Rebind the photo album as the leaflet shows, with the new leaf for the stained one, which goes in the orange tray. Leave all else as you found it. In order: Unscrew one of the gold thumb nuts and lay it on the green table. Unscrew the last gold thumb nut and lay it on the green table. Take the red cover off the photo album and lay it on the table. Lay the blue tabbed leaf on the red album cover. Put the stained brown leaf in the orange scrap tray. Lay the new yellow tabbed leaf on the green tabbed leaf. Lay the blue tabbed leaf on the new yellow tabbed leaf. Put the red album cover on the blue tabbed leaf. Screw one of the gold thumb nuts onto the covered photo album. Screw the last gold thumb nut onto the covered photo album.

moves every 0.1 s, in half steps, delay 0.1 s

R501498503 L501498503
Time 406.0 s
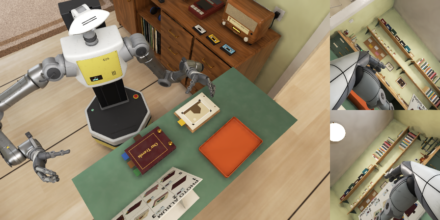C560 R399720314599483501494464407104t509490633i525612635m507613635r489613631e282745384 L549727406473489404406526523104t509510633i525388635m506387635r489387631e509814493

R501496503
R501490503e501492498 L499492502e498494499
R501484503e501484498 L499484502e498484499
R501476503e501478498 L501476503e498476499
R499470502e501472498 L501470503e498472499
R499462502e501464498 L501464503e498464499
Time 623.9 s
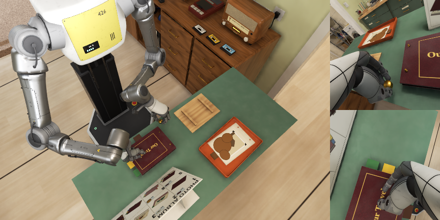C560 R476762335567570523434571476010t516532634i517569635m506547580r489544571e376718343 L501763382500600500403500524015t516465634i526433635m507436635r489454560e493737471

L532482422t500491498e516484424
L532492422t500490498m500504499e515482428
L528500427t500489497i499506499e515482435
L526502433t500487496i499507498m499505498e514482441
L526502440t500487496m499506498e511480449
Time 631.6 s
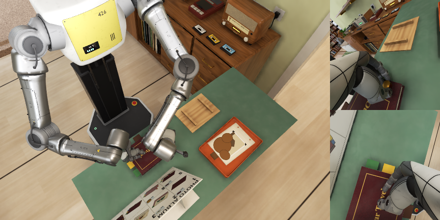C560 R476762335567570523434571476010t516532634i516569636m506547580r489544571e376718343 L513764351500600501490501401016t516467634i526433635m506435635r489454560e526676399

Lt500501500i500499500m500499500
Lt500503500i500497500m500497500
L499500502t499507500i500493500m500491500r500501503
Lt499508500i500492500m500490500r500502506
Lt499505500r500502508
Li500497500r500502507
Ri497526500
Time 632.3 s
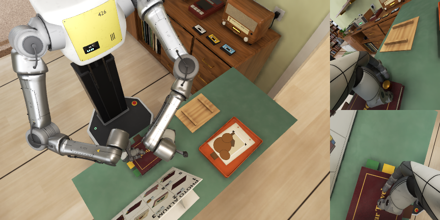C560 R476762335567570523434571476010t516532634i516569636m506547580r489544571e376718343 L513765351500600501490501401035t514475634i526425635m506424635r489456566e526676399

L502498501500492500500r500500503
L502498501498452499500
L502498501498412499500
L503498502499394502500e530512528
L502500504499390502500
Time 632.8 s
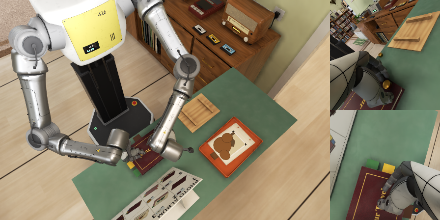C560 R476762335567570523434571476010t516532634i516570635m506547580r489544571e376718343 L513764351501600500514500401036t514475634i526424635m506423635r489456571e528677401

Ri496525502 L501500503499390502500
L501498503499390502500e568514574
L501498503499390502500
L501498503499390502500e568512595
L501498503498390503500
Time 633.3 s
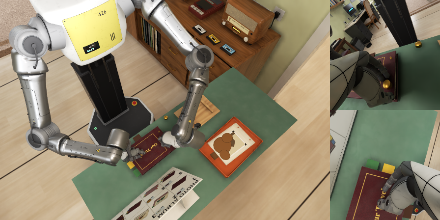C560 R476762335567570523434571476010t516532634i516570635m506547580r489544571e376718343 L513764351502600501596499472036t514475634i526424635m506423635r489456571e544680419

Ri497524501 L502500504496392502500
L501500503497396501500
L496500502496402502500e517540589
Ri496524502 L493498503496406502500e489578594
L493498503496402502500
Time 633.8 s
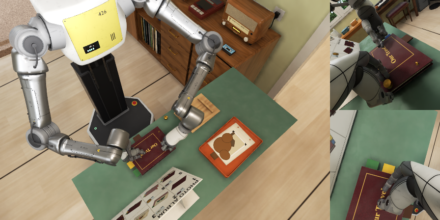C560 R476762335567570523434571476010t516532634i516570635m506547580r489544571e376718343 L514765351501600502576498565036t514475634i526424635m506423635r489456571e556685444

L494498501496398499500
L497500501497394498500
L498500499497392498500
L498500499498388496500
L497500501499388494500
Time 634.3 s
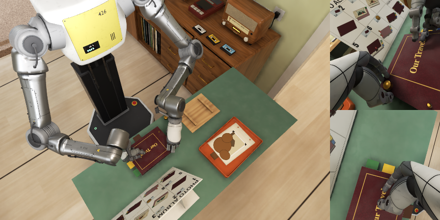C560 R476762335567570523434571476010t516532634i516570636m506547580r489544571e376718343 L513764351498600501489499599036t514475634i526424635m506423635r489456571e536715460

L497500501501390496500
Ri497524501 L497500501501392496500e394534435
L497500501501390496500e406514421
L497498501501414496500t501496500i500502500m500503500
L496498502502460497500t501495500i500504500m500505500
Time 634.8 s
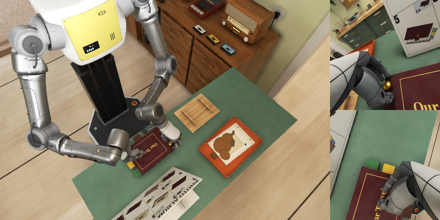C560 R476762335567570523434571476010t516532634i516569636m506547580r489544571e376718343 L513764351498600499409499540036t514475634i526424635m506423635r489456571e505729448

L499498502t501495500m500505500
Lt501496500i500504500m500505500
Lt501496500i500504500m500505500
Li500504500m500505500
Lt501497500i500504500m500505500
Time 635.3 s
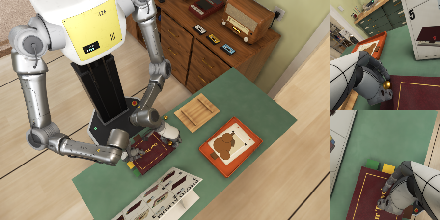C560 R476762335567570523434571476010t516532634i516569635m506547580r489544571e376718343 L513764351500600500403500524022t515468634i526429635m506431635r489456571e500729443

Lt500501500i500504500m500505500
Li500504500m500505500
Li500504500m500500499
Li500505500
Lt500498500i500501500m500503499
Ri496525501 Lt501493499i499502499m500506499r500500498
Lr500500497
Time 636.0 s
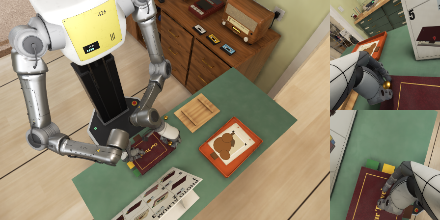C560 R476762335567570523434571476010t516532634i516569635m506547580r489544571e376718343 L513764351500600500403500524017t515468634i526436636m506435635r489456571e500729443

L500500500500524500500t500493498i499503499m500505498r500500497
L500500500500568500500t500492498i499504499m500506498r500500497e568494549
L502498501499598502500t500491497r500500497
L501498503499608502500t500490497m500506497r500500497e617466566
L499498502499610502500t501488497i499504498m500506497r500500497
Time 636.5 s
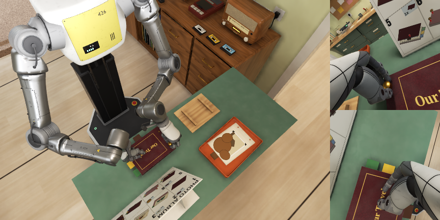C560 R476762335567570523434571476010t516532634i516570635m506547580r489544571e376718343 L513764351501600501429500571014t516467634i525436635m507437636r489456566e512728452

L500498500499610502500t501487497i499505498m500507497r500499497
L499498502499610504500t500487496r500499497e624408514
L499498502499610504500t500487496r500499497
L499498502499606504500t500487496r500499498
L499498502502600504500t500488496
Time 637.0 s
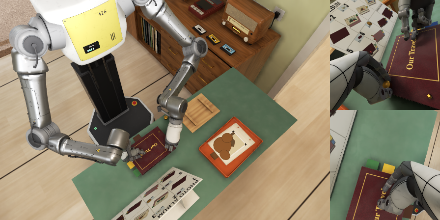C560 R476762335567570523434571476010t516532634i516570635m506547580r489544571e376718343 L513765351502600500526499597013t516466634i525436635m507437635r489455561e545707459

L502498501502594504500t500488496r500498499e558374416
L503498502502590504500t500488497
Ri497524502 L502496501502590501500t500488497
L500496500502598501500t500489497i499507498m499508497
L500496500503606502500t499489497m499508496
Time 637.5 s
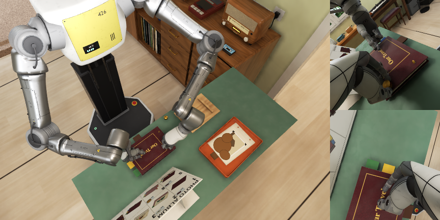C560 R476762335567570523434571476010t516532634i516569635m506547580r489544571e376718343 L513765351501600499591499541013t516465634i525435635m507436636r489453560e557679439

L500496500503610502500t499490497
L500496500503610499500t499490497
L499496502503610499500t499490497e422488398
L499496502504610498500t499490497
Ri496524501 L500496500502610497500t499489497i499506498
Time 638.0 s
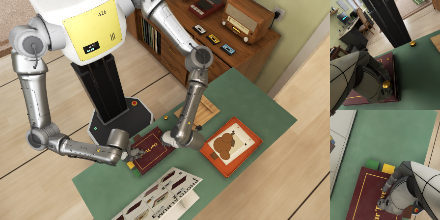C560 R476762335567570523434571476010t516532634i516569636m506547580r489544571e376718343 L513765351499600499582500442013t516465634i526436635m506437635r489453560e541678414

L500496500502610497500t499489497e431488438
L500496500502610497500t499489497
L502496501502608497500t499489497e464482468
L502496501501572498500t499489497
L502496501501528498500t498489496
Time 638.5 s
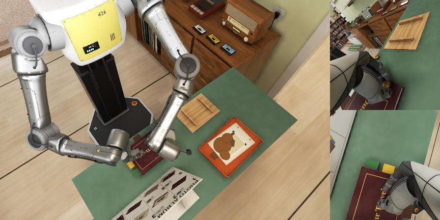C560 R476762335567570523434571476010t516532634i516569635m506547580r489544571e376718343 L513765351499600500496500400013t516465634i526436635m506437635r489453560e528675400

Lt498491497i499505498m501506497
Ri496525501 Lt498489497m501507497
Lt498490497m500506497
Ri496525502 Lt499496499i500502500m499503499
Lt500500499i500500501m499500500
Lt500501500i500499500m500499500
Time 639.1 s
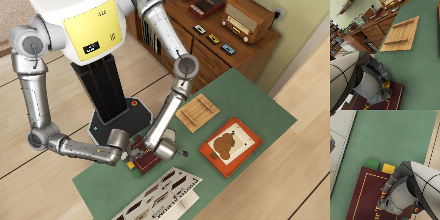C560 R476762335567570523434571476010t516532634i516569635m506547580r489544571e376718343 L513765351500600500490500400014t516466634i526435635m506437635r489453560e527675399

hold
Lt500501500i500499499m500499499
Lt500502500i500498500m500498500
Lt499506500i500492500m500492500r500501502
Ri497525501 Lt499508500i500490500m500487499r500503506
Lt499506500m501490500r500503507
Lt500502500m501496500r500502507
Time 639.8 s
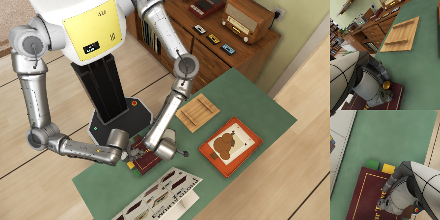C560 R476762335567570523434571476010t516532634i516569636m506547580r489544571e376718343 L513764351500600500490500400030t515473634i526427635m506427635r489455563e527674399

Lr500501505
L499498502500498500500
L499498502498464499500r500500502
L501500503498418499500
L503500502500396500500
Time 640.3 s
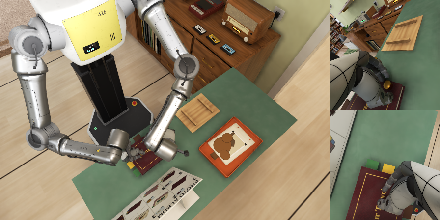C560 R476762335567570523434571476010t516532634i516569635m506547580r489544571e376718343 L513764351500600500501500400036t514475634i526424635m507423635r489457571e527675399

Ri496526501 L502500501499390502500e541510536
L501500503499390502500
L501498503499392502500
L502498501499390502500e570512585
L501498503498390503500
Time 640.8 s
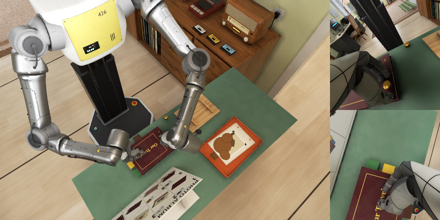C560 R476762335567570523434571476010t516532634i516569635m506547580r489544571e376718343 L513765351501600501580499440036t514475634i526423635m507423635r489457571e540679412

L501498503496390502500e567506597
L502500504497390501500
L501498503497396501500
L499498502496406502500e524528585
L496500502496410502500e499568589
